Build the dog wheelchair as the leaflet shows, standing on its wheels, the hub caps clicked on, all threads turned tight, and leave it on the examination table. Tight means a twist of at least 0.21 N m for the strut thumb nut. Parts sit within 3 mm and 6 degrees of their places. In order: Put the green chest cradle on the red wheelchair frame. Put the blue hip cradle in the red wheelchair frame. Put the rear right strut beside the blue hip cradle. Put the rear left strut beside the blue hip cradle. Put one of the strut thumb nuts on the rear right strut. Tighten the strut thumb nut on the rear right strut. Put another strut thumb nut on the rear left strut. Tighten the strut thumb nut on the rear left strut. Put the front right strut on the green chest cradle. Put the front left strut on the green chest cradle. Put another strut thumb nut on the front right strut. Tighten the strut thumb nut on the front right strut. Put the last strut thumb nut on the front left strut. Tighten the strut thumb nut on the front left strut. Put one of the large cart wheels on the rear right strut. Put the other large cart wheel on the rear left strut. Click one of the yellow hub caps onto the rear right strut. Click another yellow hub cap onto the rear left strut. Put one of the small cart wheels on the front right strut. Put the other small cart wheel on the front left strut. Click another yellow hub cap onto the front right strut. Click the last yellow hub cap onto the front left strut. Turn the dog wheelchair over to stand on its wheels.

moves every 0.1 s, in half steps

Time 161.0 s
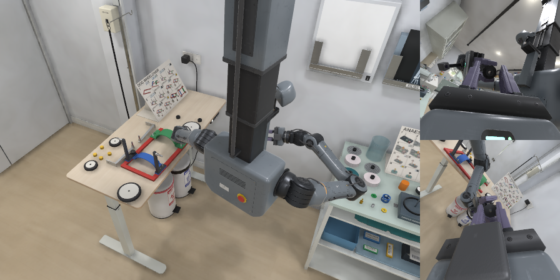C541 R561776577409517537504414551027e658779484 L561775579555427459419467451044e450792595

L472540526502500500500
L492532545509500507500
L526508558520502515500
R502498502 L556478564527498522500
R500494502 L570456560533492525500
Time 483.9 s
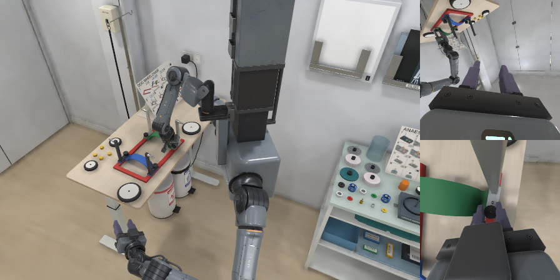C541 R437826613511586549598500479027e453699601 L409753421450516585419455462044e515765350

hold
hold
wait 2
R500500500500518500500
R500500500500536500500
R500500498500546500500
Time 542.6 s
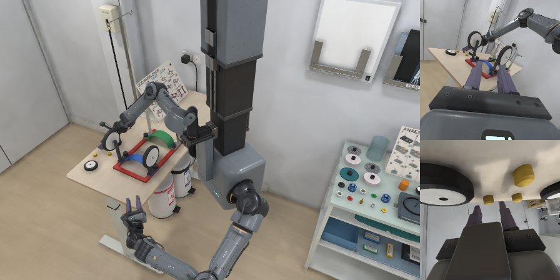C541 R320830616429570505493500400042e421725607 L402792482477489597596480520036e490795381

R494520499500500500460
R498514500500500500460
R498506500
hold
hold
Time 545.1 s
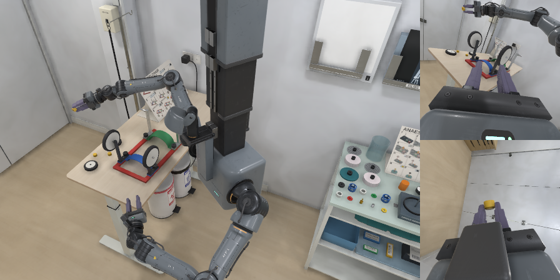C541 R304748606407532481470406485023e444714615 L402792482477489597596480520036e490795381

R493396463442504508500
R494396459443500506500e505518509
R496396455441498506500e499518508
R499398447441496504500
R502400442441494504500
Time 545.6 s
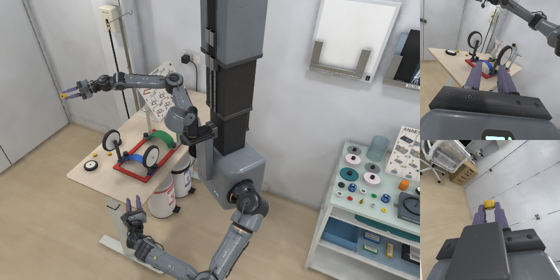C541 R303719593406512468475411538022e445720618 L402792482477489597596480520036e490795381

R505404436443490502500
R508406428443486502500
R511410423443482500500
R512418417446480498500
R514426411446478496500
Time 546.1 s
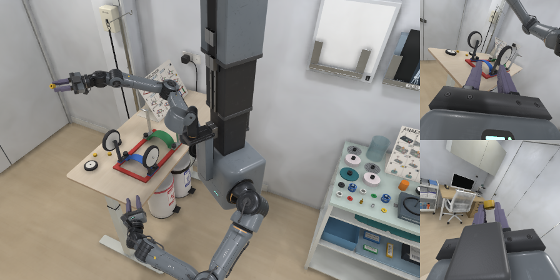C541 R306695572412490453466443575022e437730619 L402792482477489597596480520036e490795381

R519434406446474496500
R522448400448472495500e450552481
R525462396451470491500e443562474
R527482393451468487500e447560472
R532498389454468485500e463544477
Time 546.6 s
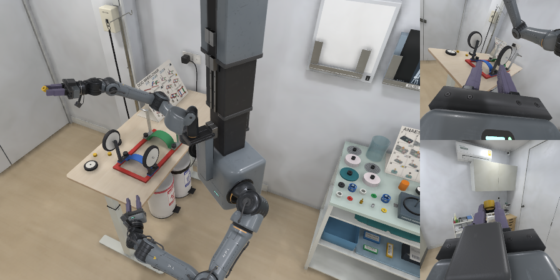C541 R312684543426470440441487580022e422745613 L402792482477489597596480520036e490795381

R531524391456468484500
R531540397458468480500
R528548417464474481500
R523548437474480484500
R517544454482484485500
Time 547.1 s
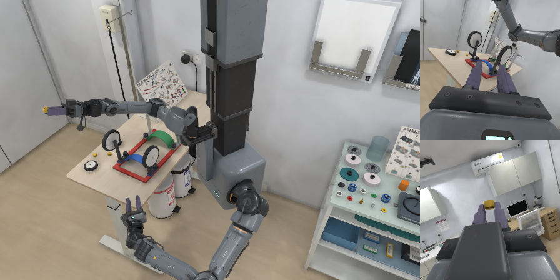C541 R319695519435461435424522562022e418753609 L402792482477489597596480520036e490795381

R511536465486488488500
R507520481
R501506494498498500500
hold
hold
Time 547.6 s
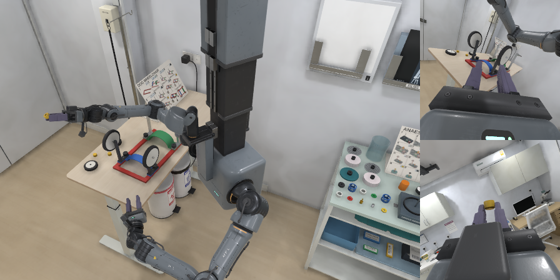C541 R320699516437459434423528557022e417756608 L402792482477489597596480520036e490795381

B499500499
B495504493
B488511481
R504502501 B482520468
R506504501500500498500 B478530456
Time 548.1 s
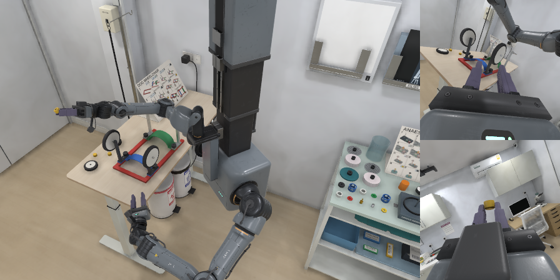C541 R330699527432460439427528562022e430756612 L409792488485489598597480513036e490795381

B473538446
B467543438
B461546432
B457546428
B454544427
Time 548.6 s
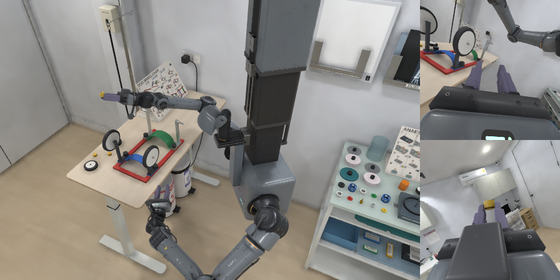C541 R374699560419460458445529579023e489755616 L440793501510489599597480488036e490795377

B454542429
B457539434
B461535440
B467530449
B474524459
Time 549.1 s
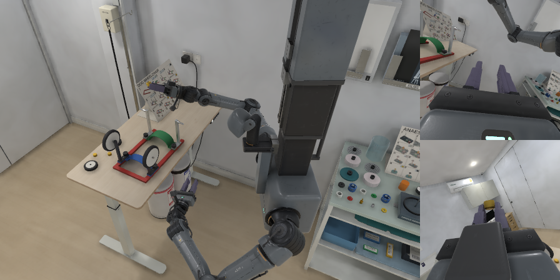C541 R422699581411460478465529589022e550755609 L473793509532489594592480466036e493795377

B481516471
B489509484
hold
hold
hold
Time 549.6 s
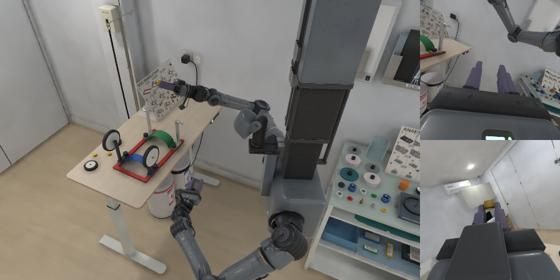C541 R430699584410460482469529591022e563755605 L478792510536489593590480463036e494795377

hold
hold
hold
hold
R489530490491494495500
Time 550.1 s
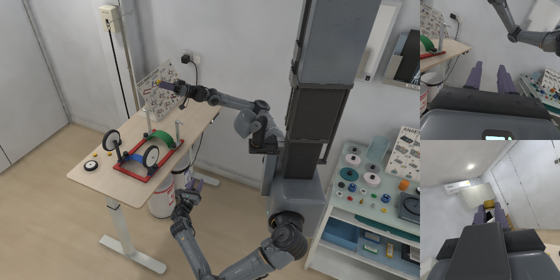C541 R430700584410460482468530590022e563755605 L478792510536489593590480462036e494795377

R479562479479490491500
R476588466469486488500
R478602458464482483500
R484610453462482483500
R491612448462482483500e501536494
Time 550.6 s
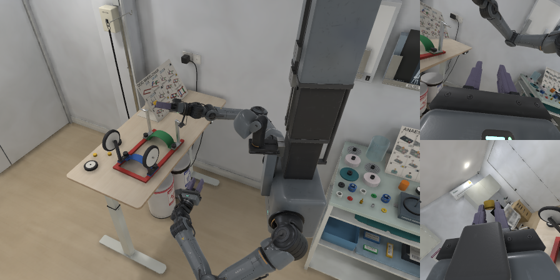C541 R425726573408467479462561570022e561765604 L478792510536490593590480462036e494795377

R498612445462482481500e505538493
R504612444460482480500e505542491
R508612445460484480500
R510612445460486480500
R510612445459486478500
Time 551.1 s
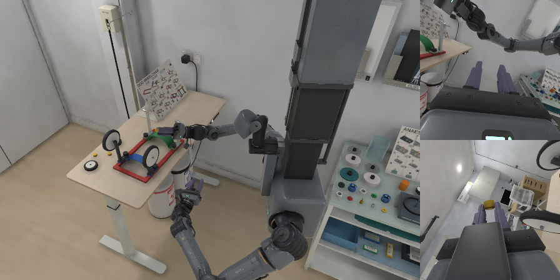C541 R426758558406475476468588535022e562778601 L478793510536490593590480462036e494795377

R510614445459484478500
R509614449457486478500e506558475
R507612452457486476500
R500606460459488476500
R492592471463490479500
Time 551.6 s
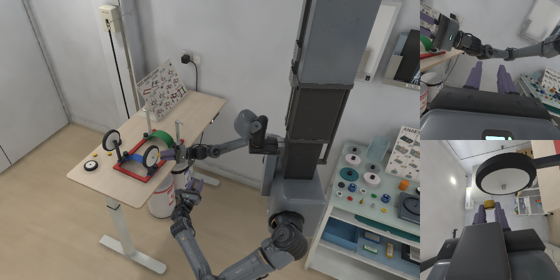C541 R427788545405485473487599493022e564794593 L479792510536490593590480462036e494795377

R479558489476494486500
R468524510491498493500
R476506513
hold
R502500500500500500500
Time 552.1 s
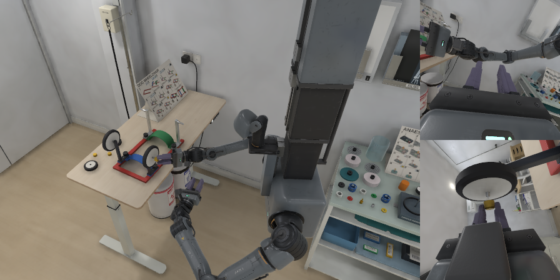C541 R422794546405487472492598485022e560799589 L478792510536489593590480462036e494795377

hold
hold
R495498505
R493500509
R493500509
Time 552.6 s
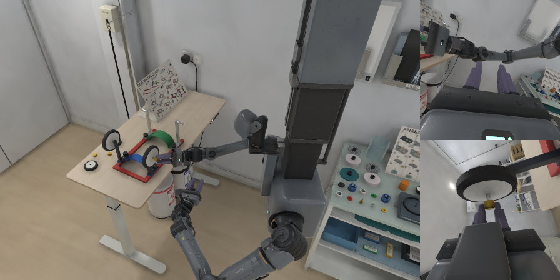C541 R421794547405487472491598485022e560799589 L478792510536489593590480462036e494795377

R493500507
R489500507
R485500506
hold
hold
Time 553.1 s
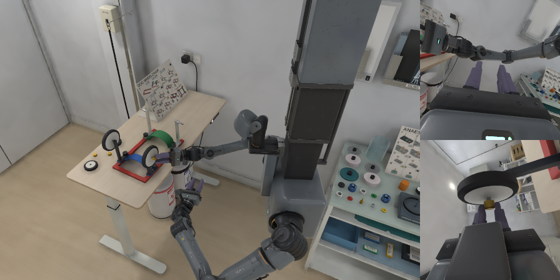C541 R419793548405487471491598485022e558799589 L479793510536490593590480462036e494795377

hold
hold
R508500497
R517500492
R513500492
hold
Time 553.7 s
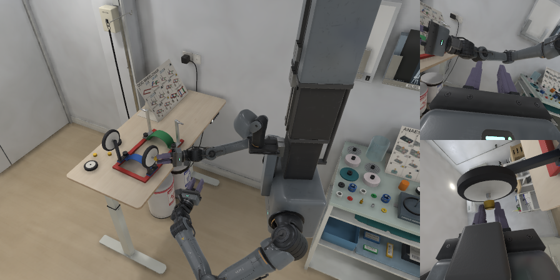C541 R422794547405487472491598485022e560799589 L479793510536489593590480462036e494795377

hold
hold
hold
hold
R500500500498512498500e499504496
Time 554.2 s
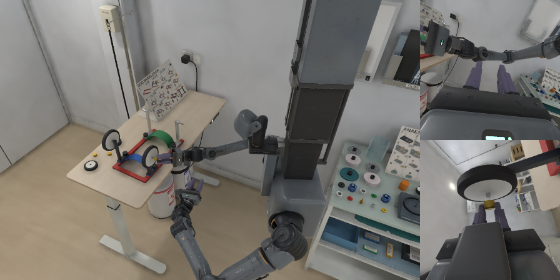C541 R421793547405487473491598485022e560799589 L478792510536489593590480462036e494795377

R498500500497522495500
R496502499497524495500
R496502499497524495500
hold
R500500500500504500500
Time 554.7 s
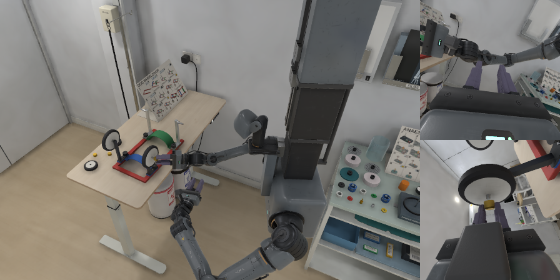C541 R421794547401490490492598484022e559805585 L478793509536490593590480462036e494795377

hold
hold
hold
hold
hold
R498498500
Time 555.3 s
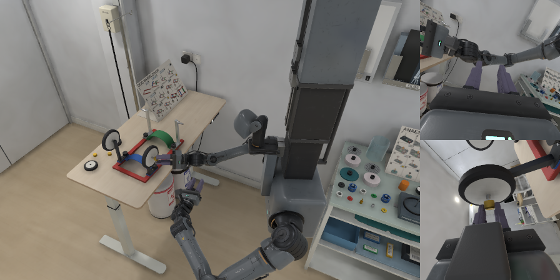C541 R421794547401490490492598484022e559805585 L478792510536489593590480462036e494795377

hold
hold
hold
R500502500
R498502500500502502500
R494502501
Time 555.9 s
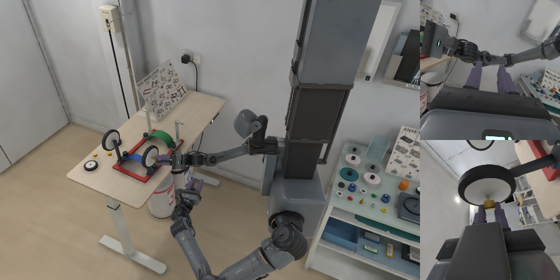C541 R420794547401489491491598484022e559805584 L478792510536489593590480462036e494795377

R492500503
R491500505
R491500507
R489500507
R487500508
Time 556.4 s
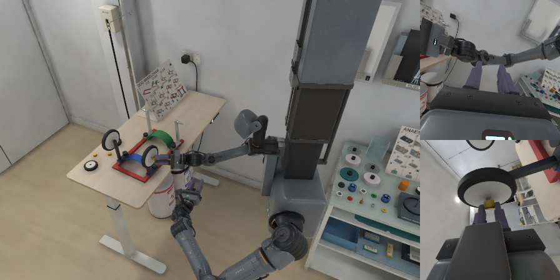C541 R418794548401489491491598484022e557806583 L479793509536490593590480462036e494795377

hold
hold
R497500504
hold
R500500502
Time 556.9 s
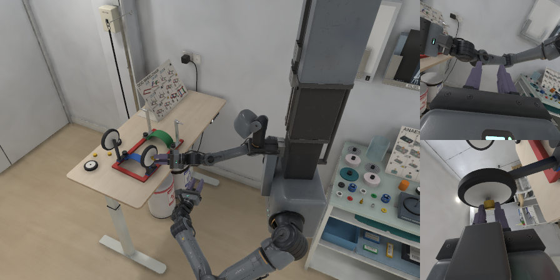C541 R417794548401489491491598484022e556806583 L479793510536490593590480462036e494795377

R511500495
R521500491
R518500490
hold
hold
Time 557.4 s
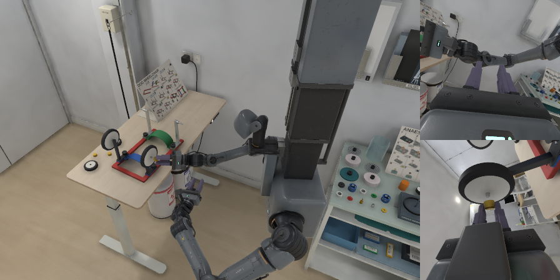C541 R420794546401489491491598484022e559806583 L479793510536490593590480462036e494795377

hold
R492500501
R484500502500502498500
R483498504
R489500505
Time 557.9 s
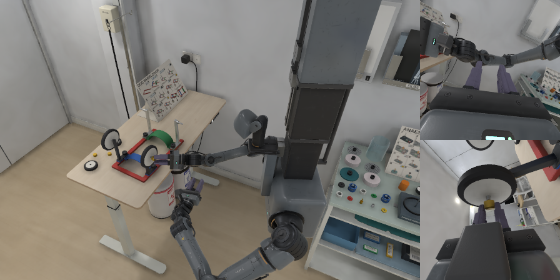C541 R417793547401490492491598484022e556807582 L478792510536490593590480462036e494795377

R491500507
R491500507
R489500507
R487500508
hold
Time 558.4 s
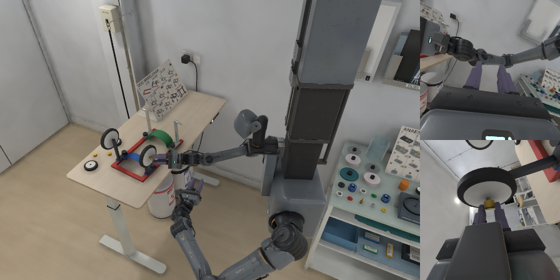C541 R415794548401490492491598484022e555807582 L478793510536490593590480462036e494795377

hold
hold
hold
hold
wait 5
R511500495
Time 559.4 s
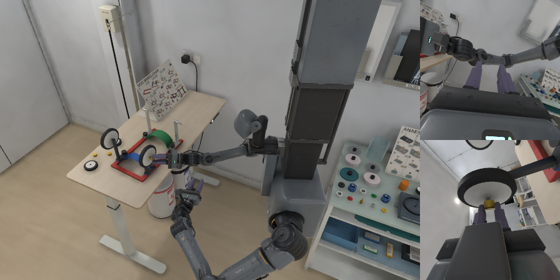C541 R415794548401490492491598484022e555807582 L478793510536490593590480462036e494795377

R521500491e513496506
R517500492e509496507
Re502500502
hold
hold
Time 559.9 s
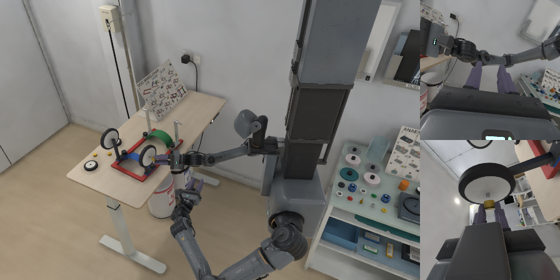C541 R418794547401490492491598484022e557806583 L478792510536489593590480462036e494795377

R494498501500502502500
R487496504500504502500
R487498504500504500500
R489498505
R491498507
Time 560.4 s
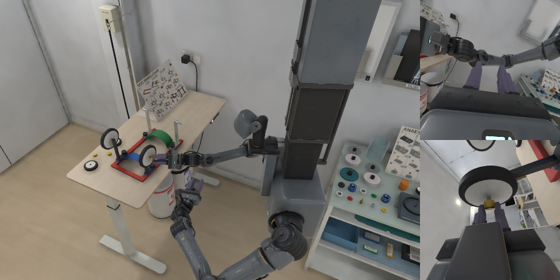C541 R415793548401489495490598484022e554808581 L478792510536489593590480462036e494795377

R491500507
R489502507
R486502510
hold
hold
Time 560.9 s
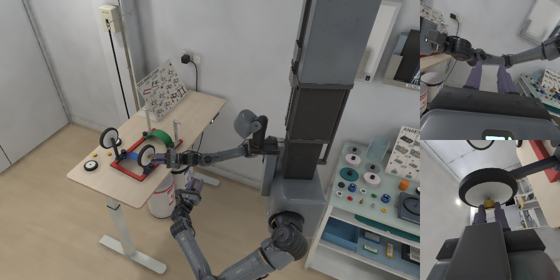C541 R413793549401489494490598484022e553807581 L478792510536490593590480462036e494795377

hold
hold
R511498495
R521498491
R518500490
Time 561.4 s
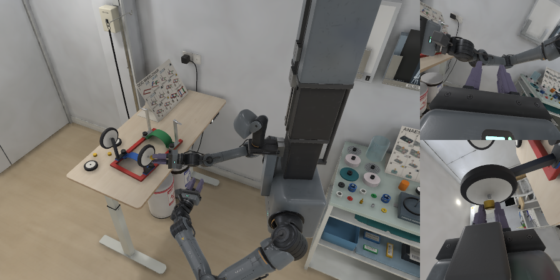C541 R416793548401490495491598484022e555808581 L478792510536489593590480462036e494795377

hold
hold
hold
R490500501500502500500
R484500500
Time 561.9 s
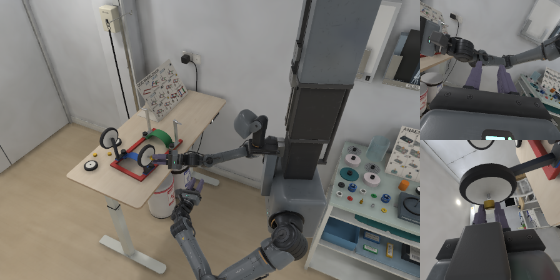C541 R415793548401489495490598484022e554808581 L479793510536489593590480462036e494795377

R484500502
R489502505
R493500507e494494501
R491500507e492494503
R489500507e492498501
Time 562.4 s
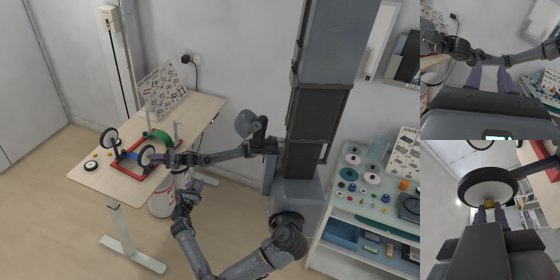C541 R412793549401489495490598484022e552808580 L479793510536489593590480462036e494795377

R489500509500502500500e492500499
hold
hold
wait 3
R498498502500500500515
hold
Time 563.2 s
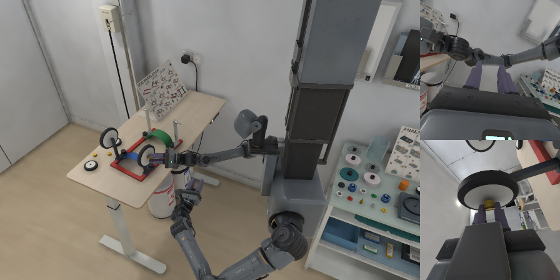C541 R411793550401490496490598484022e551808580 L479793510536489593590480462036e494795377

hold
hold
hold
hold
hold
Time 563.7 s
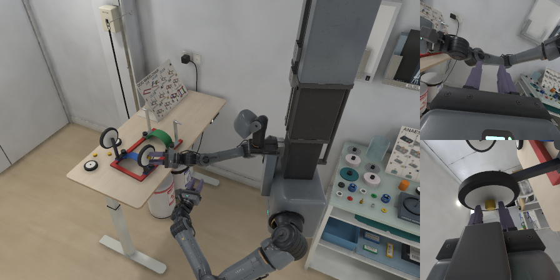C541 R411793550401489496490598484037e551808580 L478793510536489593590480462036e494795377

hold
R527496492502500500500
R552484487508496503503
R545446494525486510500
R522406503540478514511e509422564
